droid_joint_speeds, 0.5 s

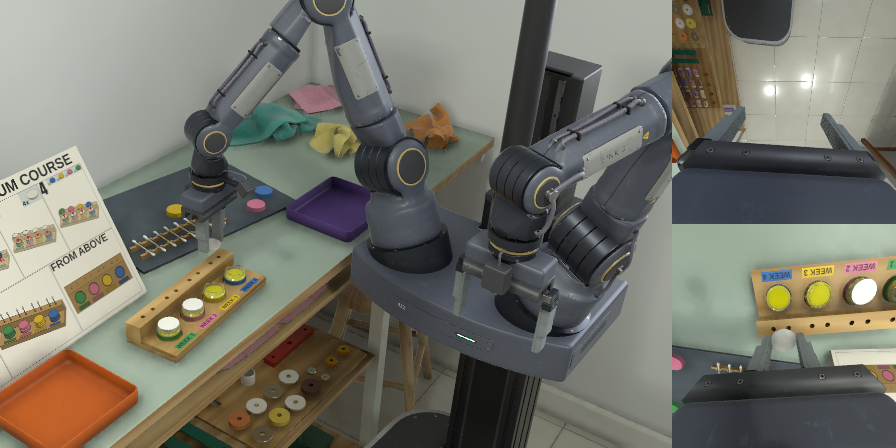R joints 15 11 -23 115 -17 44 56, 320 -424 92, 0 0 -100, 99 16 0, 35. L joints -13 8 1 100 -20 78 19, 396 204 264, 0 0 -100, 0 100 0, 110. Torso joints 505. Base. Camera 1292 570 977, -69 -50 -52, -61 79 5

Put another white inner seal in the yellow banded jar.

[-0.25, 0.26, 0.10, -0.04, -0.03, -0.10, 0.43, 0.75, 0.00, 0.00, 0.00, 0.00, 0.00, 0.00, 0.00, 0.00, 0.000, 0.000, 0.000, 0.000]
